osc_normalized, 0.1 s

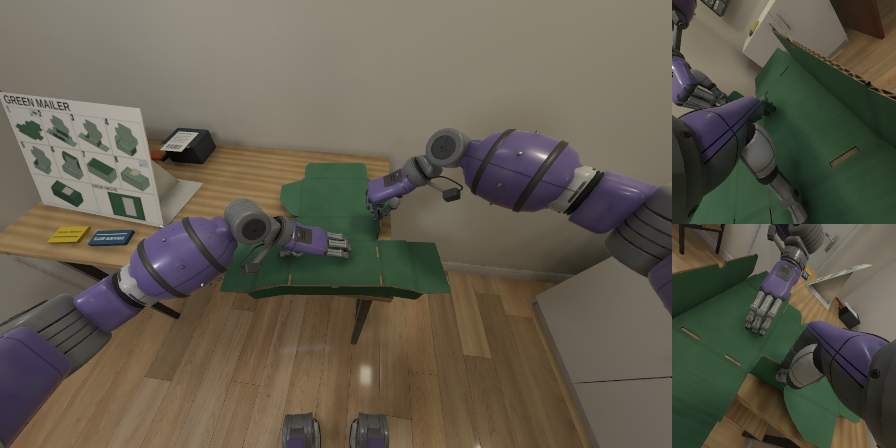R 533 -110 866, 9 0 -100, 1 100 0, 0, tips 15 41 124, 17 52 126, 7 44 65, -10 41 58. L 454 54 797, 26 -2 -97, -1 100 -2, 96, tips 15 37 105, 21 -130 107, 4 -130 108, -13 -131 104. Base. Head 0 52. Camera 161 0 1306, 62 0 -79, 0 -100 0

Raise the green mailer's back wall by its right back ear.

[-0.038, 0.001, 0.009, -0.002, -0.053, 0.005, 1.00, 0.000, 0.000, 0.000, 0.000, 0.000, 0.000, 0.000, 0.000, 0.000, 0.000, 0.006, -0.005, 0.000, 0.000, 0.000, 0.000, 0.000, 0.000, -1.00, 0.000, 0.000, 0.000, 0.000, 0.000, 0.000, 0.000, 0.000, 0.000, 0.000, 0.000, 0.000, 0.000, 0.000, 0.000, 0.000, 0.000]
